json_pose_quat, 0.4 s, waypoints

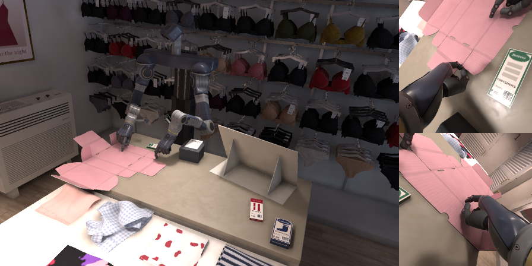R 501 -71 -1, 19 -2 -98, 96 23 18, 0, tips 33 78 94, 29 111 121, 5 41 64, -9 37 59, -22 37 55. L 475 206 24, -29 1 -96, -87 40 27, 0, tips 32 -78 95, 25 -107 120, 5 -40 64, -10 -37 59, -22 -38 55. Base. Camera 1717 938 820, -84 -36 -41, -42 90 7
{"right": {"position": [0.501, -0.071, -0.001], "rotation": [0.080, 0.620, 0.779, 0.050], "gripper": 0.000, "thumb": [0.033, 0.078, 0.094], "index": [0.029, 0.111, 0.121], "middle": [0.005, 0.041, 0.064], "ring": [-0.009, 0.037, 0.059], "little": [-0.022, 0.037, 0.055]}, "left": {"position": [0.475, 0.206, 0.024], "rotation": [0.122, 0.540, -0.828, -0.085], "gripper": 0.000, "thumb": [0.032, -0.078, 0.095], "index": [0.025, -0.107, 0.120], "middle": [0.005, -0.040, 0.064], "ring": [-0.010, -0.037, 0.059], "little": [-0.022, -0.038, 0.055]}, "base": [0.000, 0.000, 0.000]}

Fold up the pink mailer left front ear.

{"right": {"position": [0.499, -0.070, -0.009], "rotation": [0.069, 0.619, 0.782, 0.034], "thumb": [0.033, 0.078, 0.095], "index": [0.030, 0.102, 0.124], "middle": [0.005, 0.040, 0.065]}, "left": {"position": [0.472, 0.198, 0.024], "rotation": [0.251, 0.541, -0.803, -0.015], "thumb": [0.033, -0.079, 0.095], "index": [0.033, -0.116, 0.117], "middle": [0.005, -0.041, 0.065], "ring": [-0.010, -0.038, 0.059]}}
